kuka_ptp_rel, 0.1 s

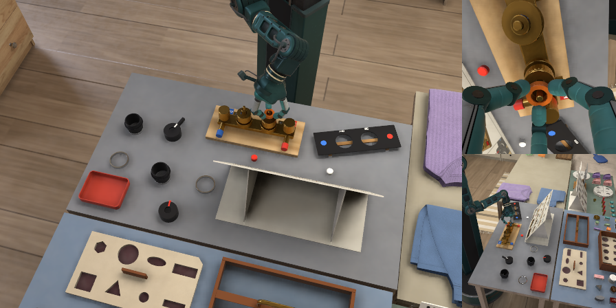R joints -80 -3 107 -40 -98 -102, 200 265 109, 0 0 -100, -99 12 0, 27, tips 0 -21 152, 18 11 152, -20 11 152. Torso joints 838. Base. Camera 807 928 1321, -30 -43 -85, -79 61 -3

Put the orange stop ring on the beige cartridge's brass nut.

PTP_REL {A1 0.01, A2 -0.01, A3 -0.22, A4 0.03, A5 0.17, A6 0.14}
GRIP(11.5)
